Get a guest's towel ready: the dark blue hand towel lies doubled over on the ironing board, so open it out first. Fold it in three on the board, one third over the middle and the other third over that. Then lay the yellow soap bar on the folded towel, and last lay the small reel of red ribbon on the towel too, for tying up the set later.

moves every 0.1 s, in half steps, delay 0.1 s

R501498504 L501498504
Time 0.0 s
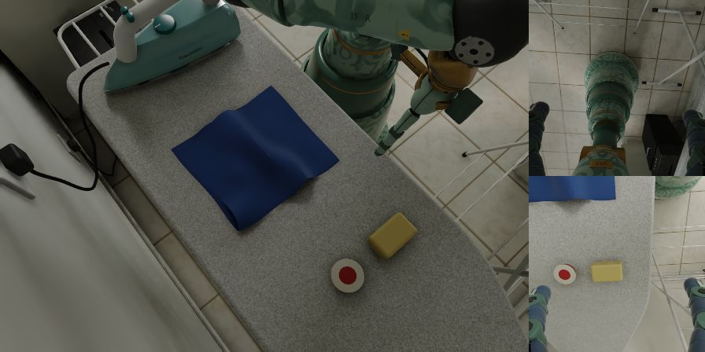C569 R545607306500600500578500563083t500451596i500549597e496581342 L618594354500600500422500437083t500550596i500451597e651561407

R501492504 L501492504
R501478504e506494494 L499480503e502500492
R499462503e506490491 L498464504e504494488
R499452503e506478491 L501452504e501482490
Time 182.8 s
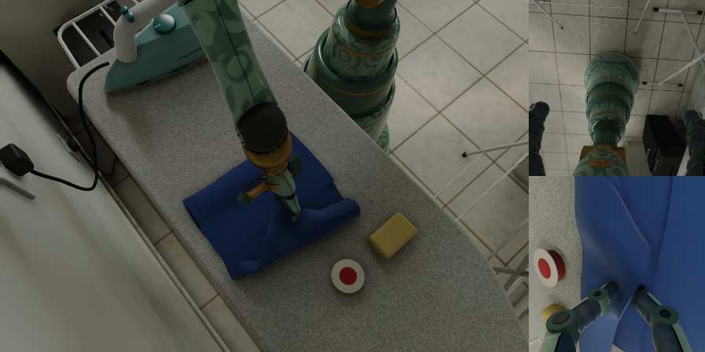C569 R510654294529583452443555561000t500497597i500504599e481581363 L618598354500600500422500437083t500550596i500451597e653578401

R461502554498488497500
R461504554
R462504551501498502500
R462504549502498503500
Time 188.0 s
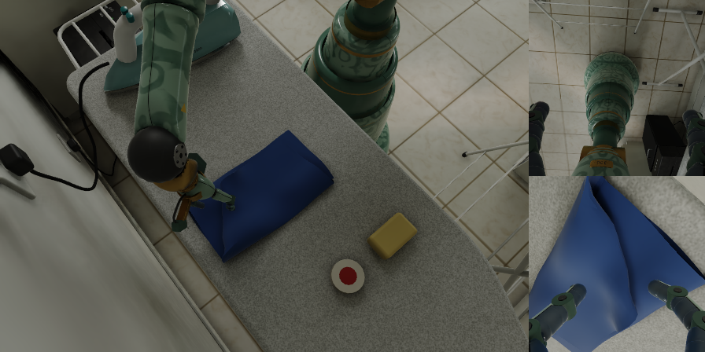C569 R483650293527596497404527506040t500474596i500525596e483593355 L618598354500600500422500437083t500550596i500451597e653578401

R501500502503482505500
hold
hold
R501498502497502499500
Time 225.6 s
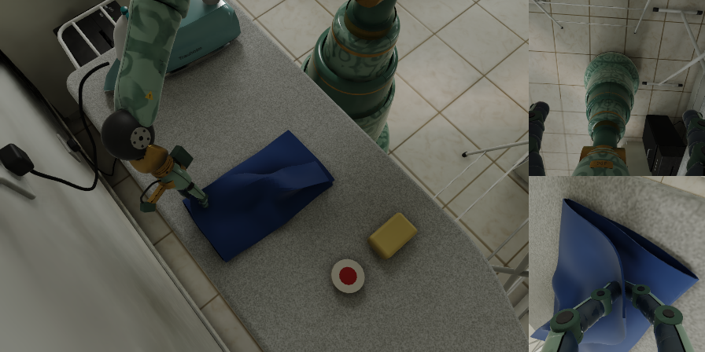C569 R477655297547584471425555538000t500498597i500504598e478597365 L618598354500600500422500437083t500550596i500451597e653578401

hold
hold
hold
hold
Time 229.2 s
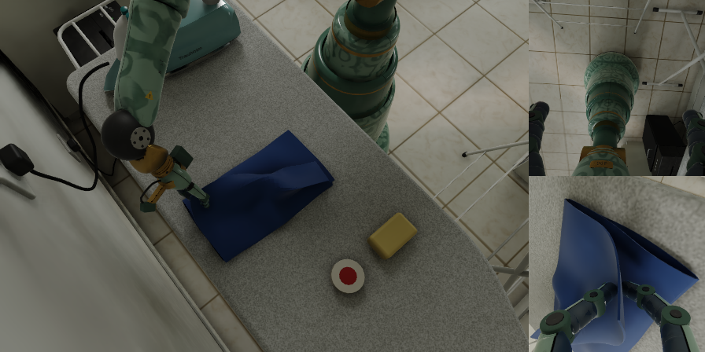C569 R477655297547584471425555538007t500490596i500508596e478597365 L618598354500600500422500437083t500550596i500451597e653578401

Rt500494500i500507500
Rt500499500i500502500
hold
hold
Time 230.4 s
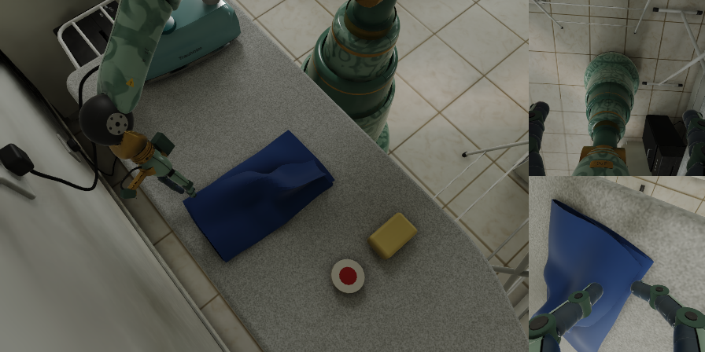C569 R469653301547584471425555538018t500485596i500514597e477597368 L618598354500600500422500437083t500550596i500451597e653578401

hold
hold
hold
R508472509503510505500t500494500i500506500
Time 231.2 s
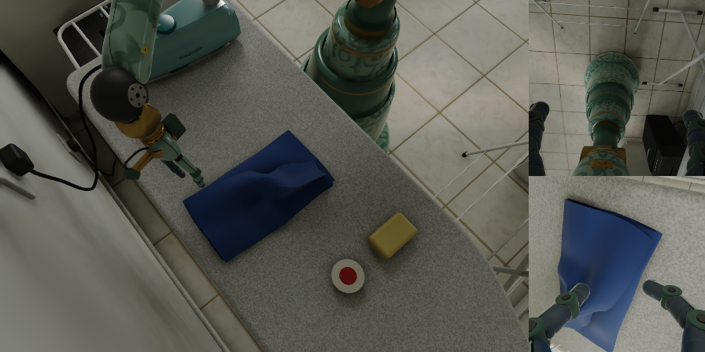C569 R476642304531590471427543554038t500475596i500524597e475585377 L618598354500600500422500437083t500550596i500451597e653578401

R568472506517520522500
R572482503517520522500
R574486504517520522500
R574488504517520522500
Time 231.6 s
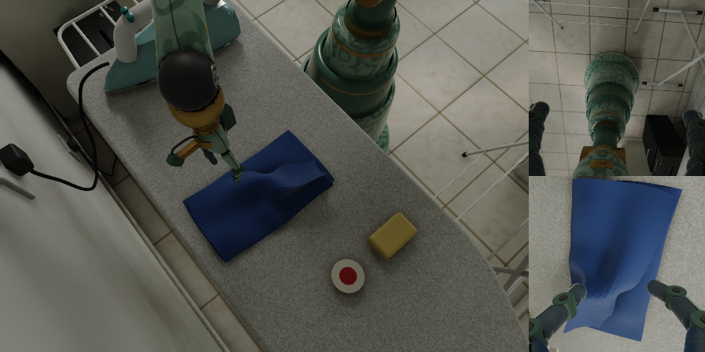C569 R491637305511597479430522568039t500475596i500525597e479573373 L618598354500600500422500437083t500550596i500451597e653578401

R573492502517518522500
R572500501519518521500
R572506501520518520500
R568512498522518519500e519542435
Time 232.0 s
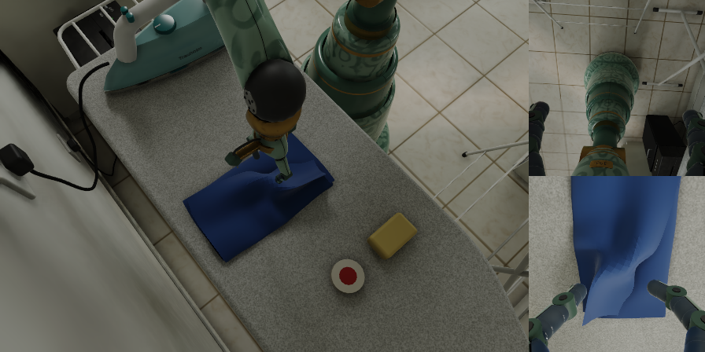C569 R507637305492599493438501579039t500475596i500525597e485571362 L618598354500600500422500437083t500550596i500451597e653578401

R564518499523518521500
R561520498522516519500
R558522498519514518500
R548518500517514515500
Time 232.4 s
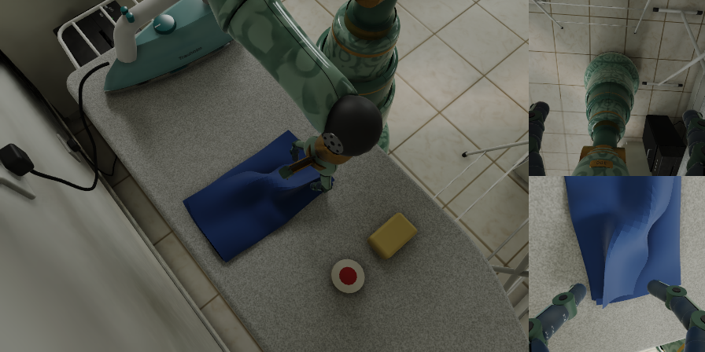C569 R520642304478597511450479584039t500475596i500525597e490589348 L618598354500600500422500437083t500550596i500451597e653578401

R534514501515512512500
R519506504507506507500
R508500504
hold
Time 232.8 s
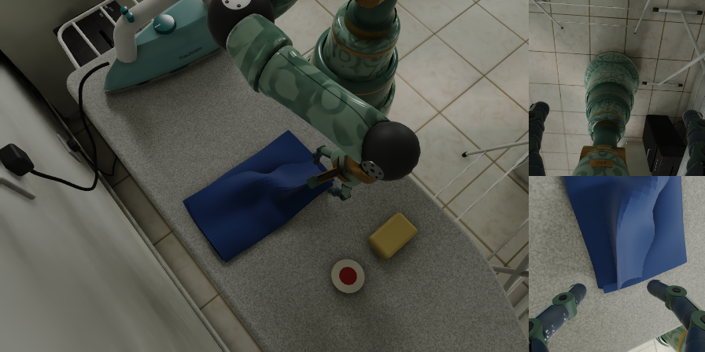C569 R525644304473595519456471585039t500475596i500525597e494603343 L618598354500600500422500437083t500550596i500451597e653578401

hold
hold
hold
R496498508493498497500t500505500i500495500
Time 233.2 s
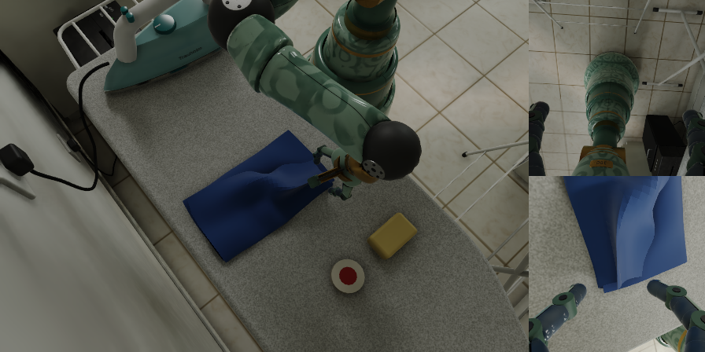C569 R525644304473595518456471585039t500475596i500525597e494603343 L618598354500600500422500437083t500550596i500451597e653578401

R493498514486498493500
R492496517483496489500t500505500i500495500
R492496517483496489500t500505500i500495500
R491498515485498491500t500505500i500495500
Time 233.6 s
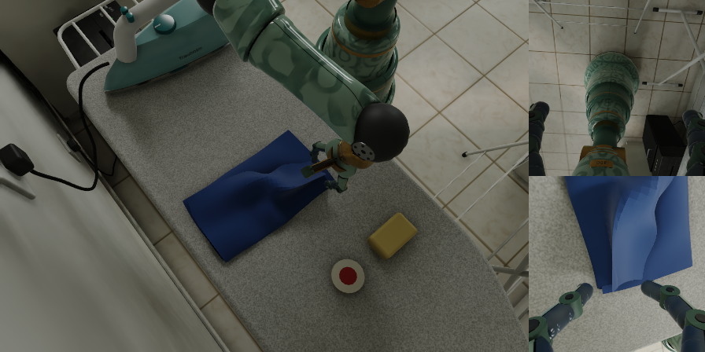C569 R524644307479598507452483586029t500480596i500520597e490586348 L618598354500600500422500437083t500550596i500451597e653578401

R491498515485498491500t500505500i500495500
R492500517485496491500t500505500i500495500
R494502516483496489500t500505500i500495500
R491504515483496489500t500505500i500495500
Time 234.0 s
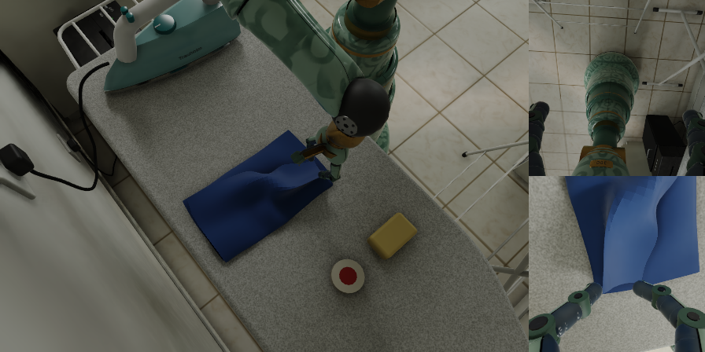C569 R522645309486599495449497586017t500487596i500514597e488576354 L618598354500600500422500437083t500550596i500451597e653578401

R491506515483496492500t500505500i500495500
R492510517483496492500t500505500i500495500
R494512516485496491500t500505500i500495500
R493512514485496491500t500505500i500495500
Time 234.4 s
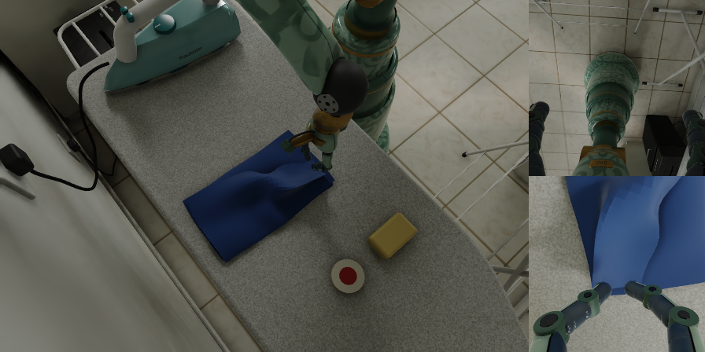C569 R520647312493598483447511584005t500493597i500509597e487570359 L618598354500600500422500437083t500550596i500451597e653578401

R492512513485496491500t500505500i500495500
R495508511491498494500t500504500i500495500
Rt500502499i500497499
Rt500507496i500490495
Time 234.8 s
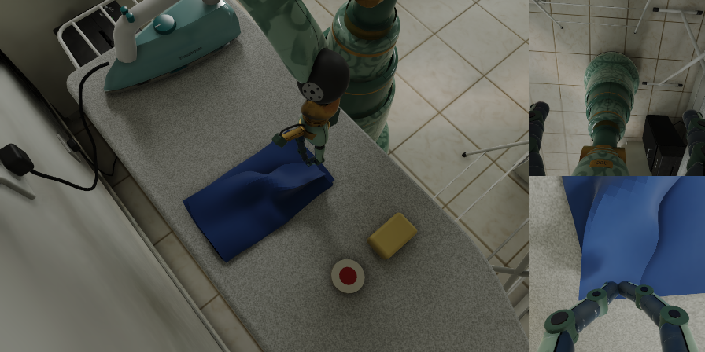C569 R519649313498597476446519582000t500496597i500505597e486569361 L618598354500600500422500437083t500550596i500451597e653578401

Rt500510495i500486493
Rt500505498i500493497
R499508503
R499518503
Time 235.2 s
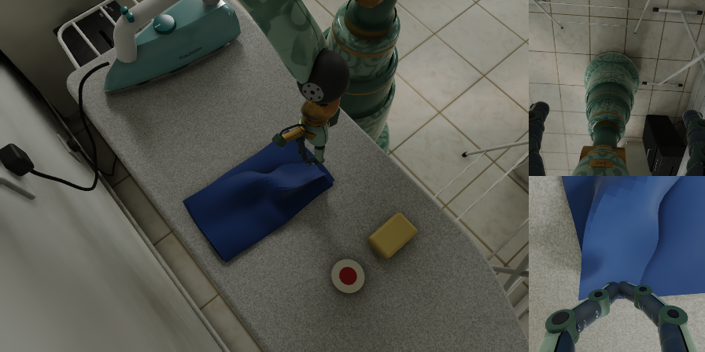C569 R519650313498597476446519582000t500497596i500504597e486569361 L618598354500600500422500437083t500550596i500451597e653578401

R501524502t500504498
R501524502
R499524503497500499500i500494497
R501522504
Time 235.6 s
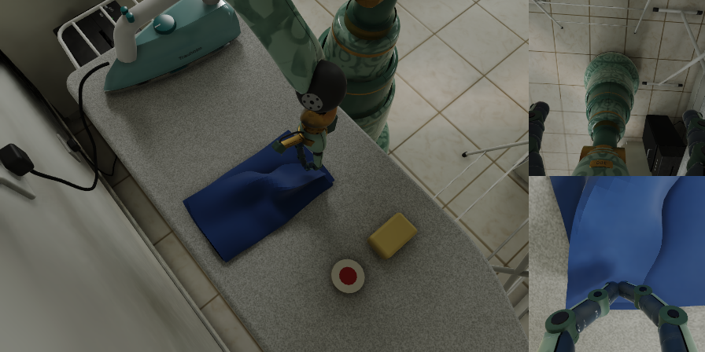C569 R519656313498597476446520582000t500497596i500504597e487573358 L618598354500600500422500437083t500550596i500451597e653578401

R497520507t500504498
R494516509
R491508515
R488502522t500507496i500488494
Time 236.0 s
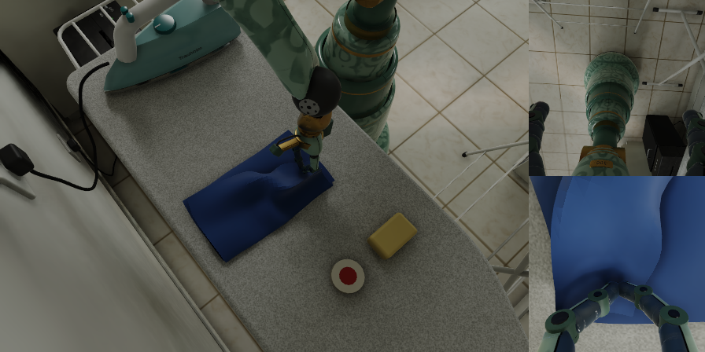C569 R518659314499597475446520582000t500497596i500505597e486574358 L618598354500600500422500437083t500550596i500451597e653578401

R487498523t500508495i500487493
R487498520
R493498512t500508496
R499498506
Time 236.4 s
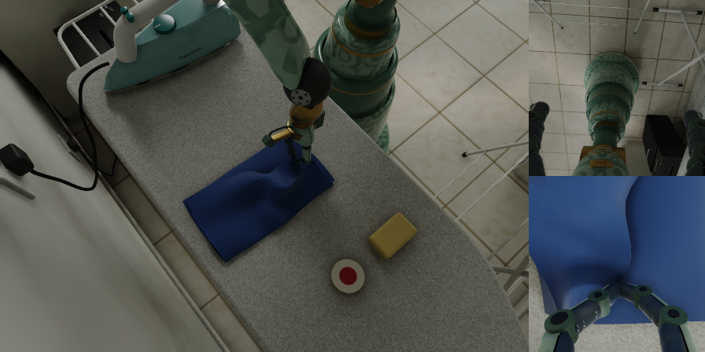C569 R516659318499597475446520582000t500498596i500504597e486571360 L618598354500600500422500437083t500550596i500451597e653578401

hold
hold
Rt500504498i500494497
Rt500503498
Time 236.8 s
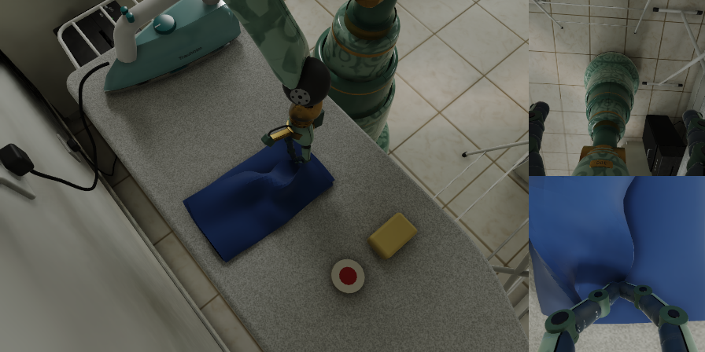C569 R516659318499597475446520582000t500498596i500504597e486571360 L618598354500600500422500437083t500550596i500451597e653578401

hold
R503488501
R506478498500498500500
R513478491502498496500
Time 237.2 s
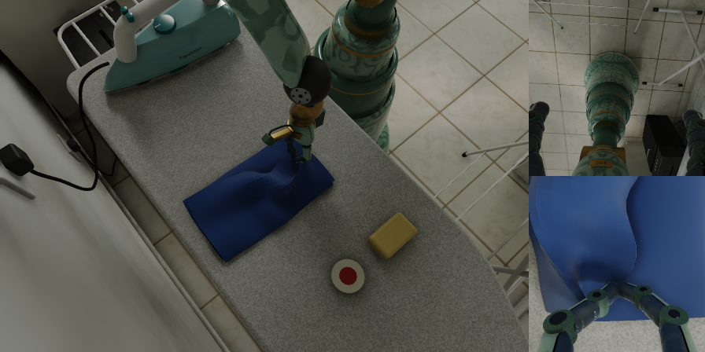C569 R516657317499597475446520582000t500497596i500504596e486570360 L618598354500600500422500437083t500550596i500451597e653578401

R519484485506498494500
R513492491504498495500t500505498i500493497
R506496498t500508496i500488494
hold
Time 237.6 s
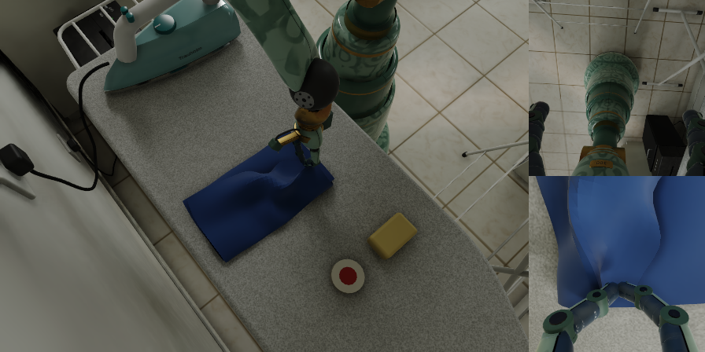C569 R519655315502597478446520582000t500497596i500504596e487571360 L618598354500600500422500437083t500550596i500451597e653578401

Rt500508496
Ri500488494
R504508502t500508496i500487493
R511520502
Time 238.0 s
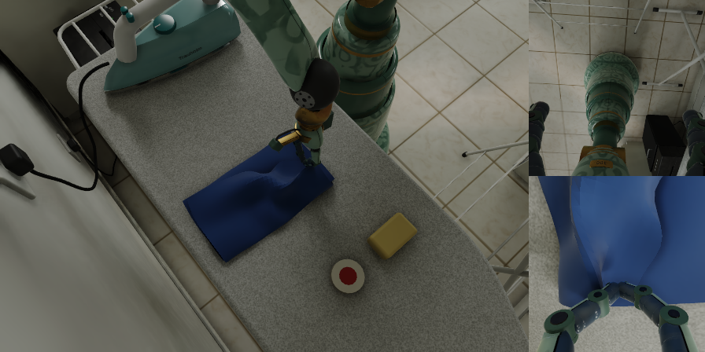C569 R519656315502597478445520581000t500498596i500504596e487571359 L618598354500600500422500437083t500550596i500451597e653578401

R510520501
R504516502i500487494
R501510504
R499506503t500508496
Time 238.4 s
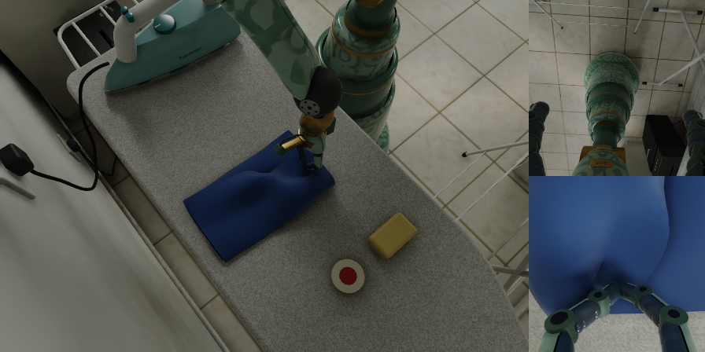C569 R521660315502597478445520581000t500498596i500504597e487574357 L618598354500600500422500437083t500550596i500451597e653578401

R498502504
R497500507
R495500511
R493498514
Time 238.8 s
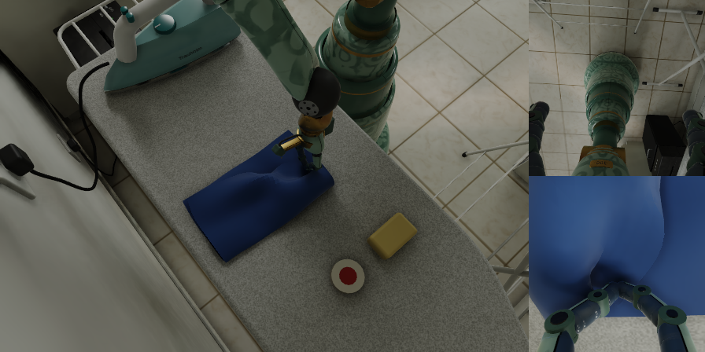C569 R520661316502597478446520582000t500497596i500503597e487574357 L618598354500600500422500437083t500550596i500451597e653578401

R491498515
R491498515
R489498517t500509496
R491498515
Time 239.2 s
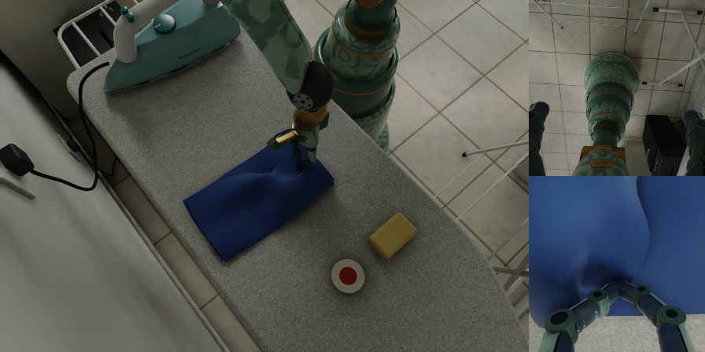C569 R518660319502597478446520581000t500497596i500503597e487572359 L618598354500600500422500437083t500550596i500451597e653578401

R496500512
hold
hold
R499498503
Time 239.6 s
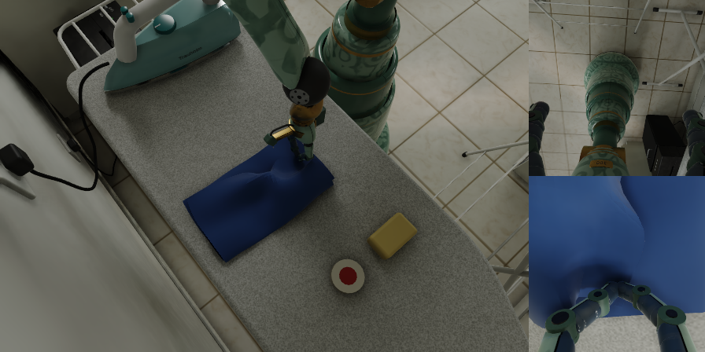C569 R517661320502597478446520581000t500497596i500503597e486571359 L618598354500600500422500437083t500550596i500451597e653578401

hold
hold
hold
R499498506
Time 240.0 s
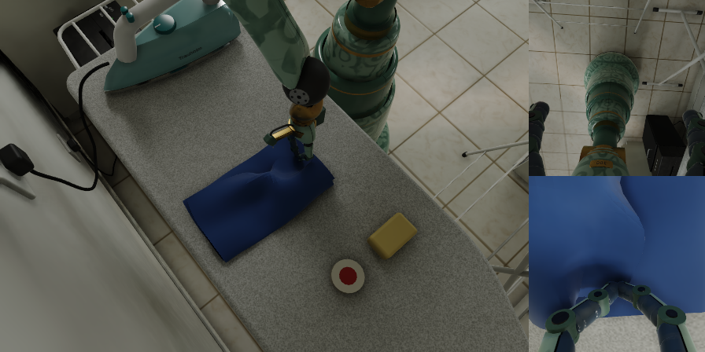C569 R517661320502597478446520581000t500497596i500503597e486571359 L618598354500600500422500437083t500550596i500451597e653578401

R497498509
R494498516
R493498519
R493498519
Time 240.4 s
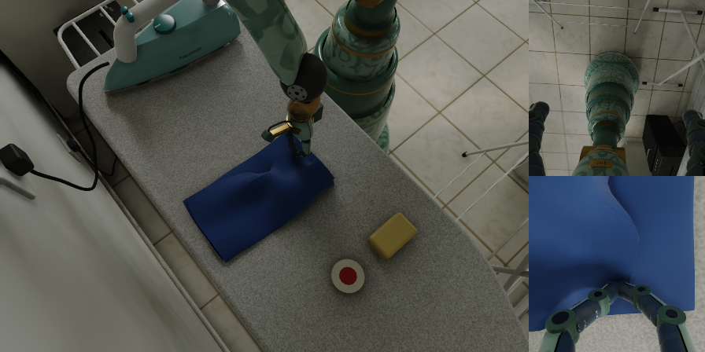C569 R516660322502597478445520581000t500497596i500503597e486570361 L618598354500600500422500437083t500550596i500451597e653578401

R492498520
R492498520
R492498520
R492498517
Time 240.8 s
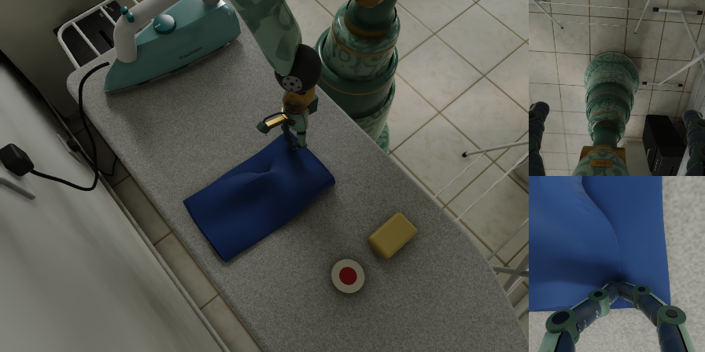C569 R514660326502597478445520581000t500497596i500504597e486568363 L618598354500600500422500437083t500550596i500451597e653578401

R494498516
R496498512
hold
hold
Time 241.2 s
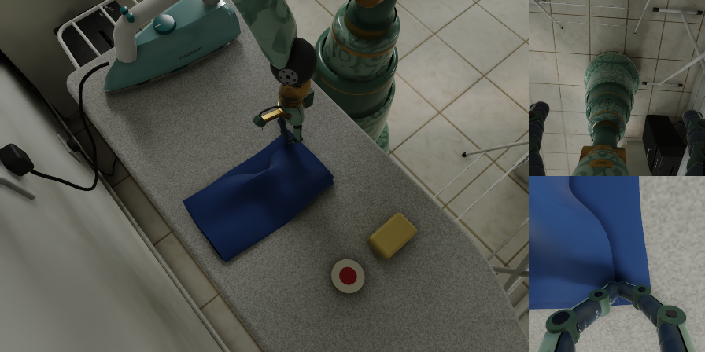C569 R513660328502597478446520581000t500497596i500504597e486567364 L618598354500600500422500437083t500550596i500451597e653578401

hold
R501476502
R498456501t500504498i500494497
R490456492496502498500
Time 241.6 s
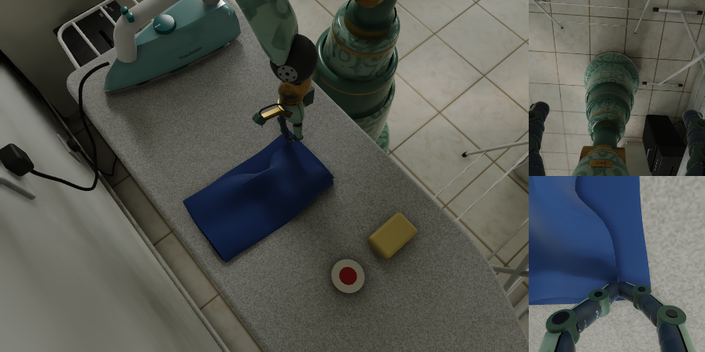C569 R513656327502597478446520582000t500497596i500504597e487563366 L618598354500600500422500437083t500550596i500451597e653578401

R479464483491502494500t500503498i500494497
R469474475487502492500i500494497
R466484470483504489500
R464490466483506489500
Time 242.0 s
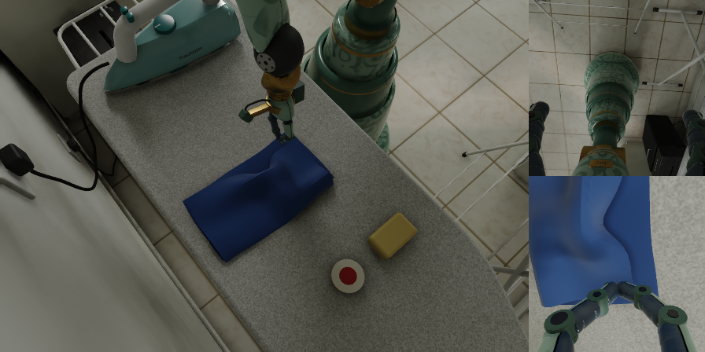C569 R507650321508595469449530581000t500497596i500504597e488559370 L618598354500600500422500437083t500550596i500451597e653578401

R463490469483504489500
R468492473485504491500i500495497
R475492480488504493500
R486496490
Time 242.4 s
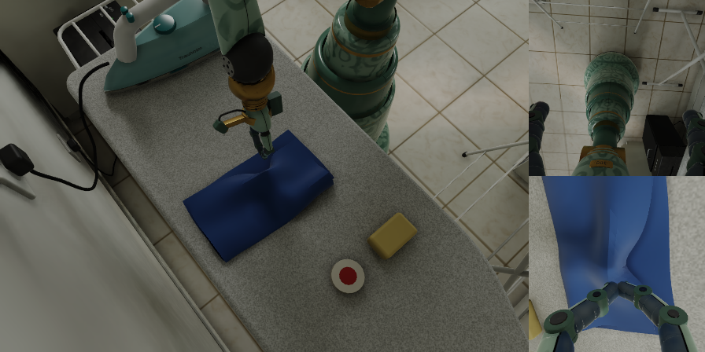C569 R500649315513590459454542578000t500497596i500504597e485561373 L618598354500600500422500437083t500550596i500451597e653578401

R497498499497500499500t500503498
R501498502
hold
Ri500495498
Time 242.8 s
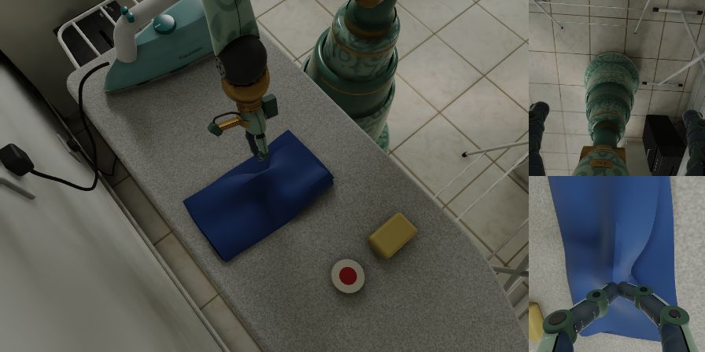C569 R500649314513590458454543578000t500497596i500504596e485562373 L618598354500600500422500437083t500550596i500451597e653578401

R503498501508498504500t500497500i500501500
R505498497517498511500t500488501i500511501
R507498496519498511500t500482501i500517501
R507498496519498511500
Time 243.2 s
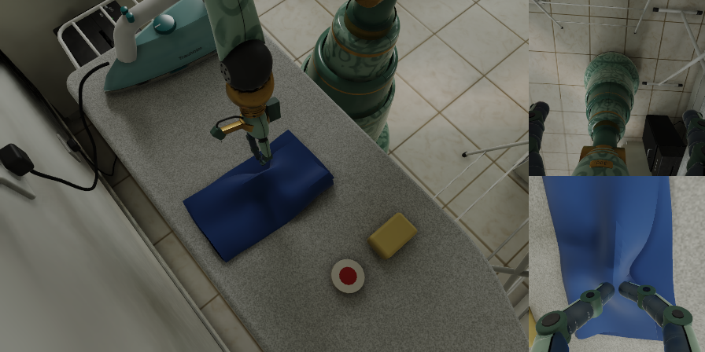C569 R501649313508594467451533581014t500487597i500512597e486562370 L618598354500600500422500437083t500550596i500451597e653578401

R507498496520498513500i500510500
R507498496520496513500
R507500496519496511500i500501500
R507500496519498511500
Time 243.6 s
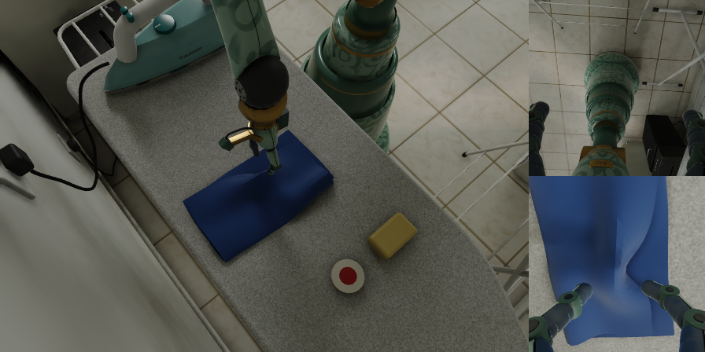C569 R502649312500598482447515583032t500478597i500521597e488564365 L618598354500600500422500437083t500550596i500451597e653578401

R507500496520498513500t500501500
R507498496519498511500
R504498499512498507500
hold
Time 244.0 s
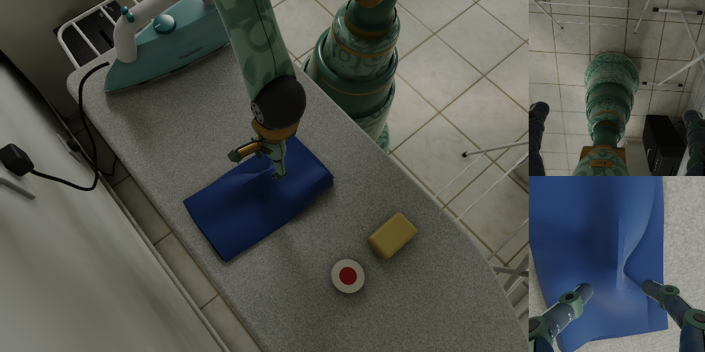C569 R503649311492600495445500584031t500479597i500521597e489566360 L618598353500600500422500437083t500550596i500451597e653578401

hold
R499508503
R501520502
R501526502
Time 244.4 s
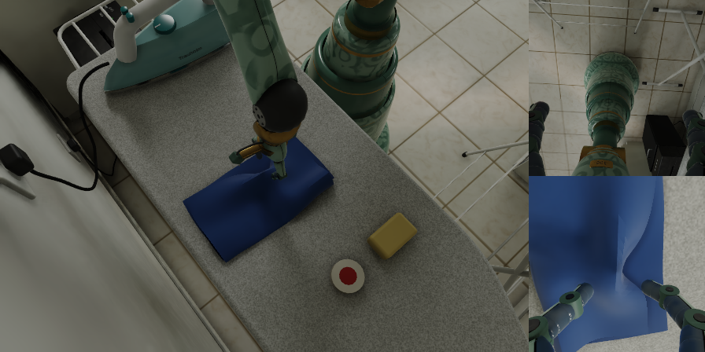C569 R503651311492600495445500584031t500479597i500521597e489567358 L618598354500600500422500437083t500550596i500451597e653578401

R499526503
R499524503
R499520503498500501500
R499510503
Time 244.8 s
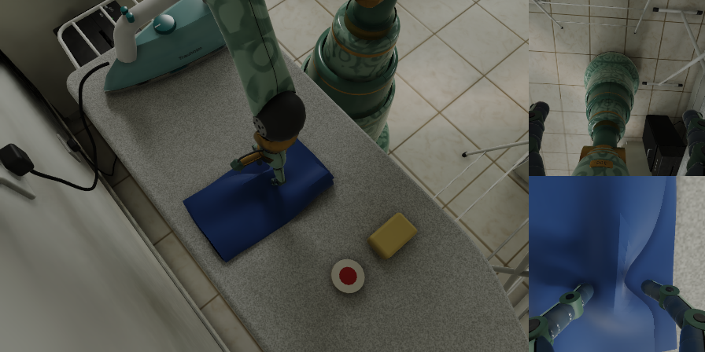C569 R503657311492599494445500584031t500479597i500521597e489570356 L618598354500600500422500437083t500550596i500451597e653578401

hold
hold
hold
Rt500506500i500494500
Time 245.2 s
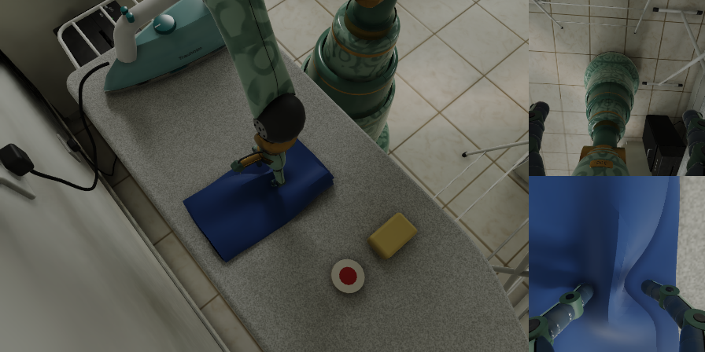C569 R503658311491599494445500584031t500479597i500521597e489571356 L618598354500600500422500437083t500550596i500451597e653578401

hold
Rt500506500i500494500
Rt500506500i500493500
Rt500506500i500493500
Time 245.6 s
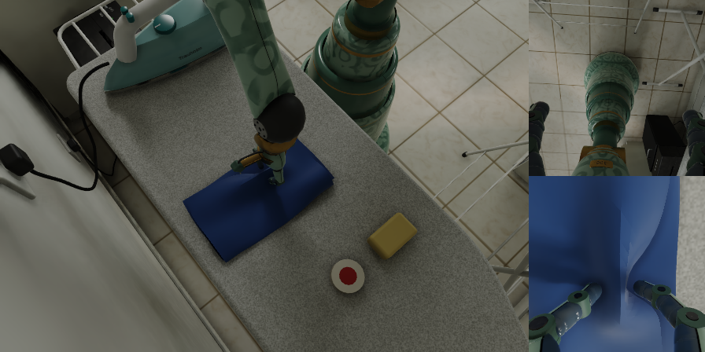C569 R503658311491599494445500584017t500486597i500514597e489571356 L618598354500600500422500437083t500550596i500451597e653578401

Rt500506499i500493499
Rt500506499i500493499
Rt500506500i500494500
Ri500494500
